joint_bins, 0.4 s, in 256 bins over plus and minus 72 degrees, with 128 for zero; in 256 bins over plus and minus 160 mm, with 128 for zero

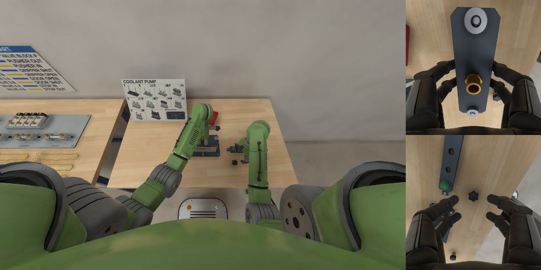R joints 4 -33 53 91 56 -143 -148, 381 -221 144, 0 0 -100, -94 -35 0, 48, tips 18 -32 146, 18 32 147, -18 32 147, -18 -32 147. L joints -27 -1 43 65 129 137 155, 474 0 144, 0 -1 -100, -100 0 0, 47, tips 18 32 146, 18 -31 146, -18 -32 146, -18 32 146. Torso joints 841. Base. Head 0 60. Camera 100 -1 851, 50 0 -87, 0 -100 0

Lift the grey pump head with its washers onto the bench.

128 128 128 128 128 128 128 97 128 128 128 128 128 128 128 128 128 128 128 128 128 128 129 128 127 129 127 65 128 129 128 128 125 128 128 125 128 128 130 128 128 128 128 128 128 128
